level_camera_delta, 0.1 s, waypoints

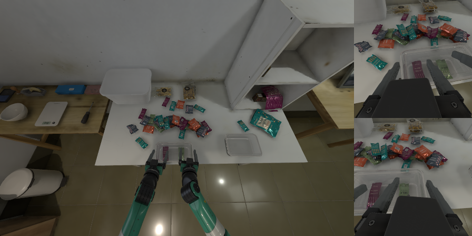R 63 701 142, 4 63 78, 99 7 -11, 70. L -97 700 134, 12 63 77, 99 -7 -9, 70. Base. Head 0 63. Camera 808, 0 89 46, 100 0 0

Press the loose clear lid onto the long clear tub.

R498507501500498500498 L504508499500501500498 B500500500
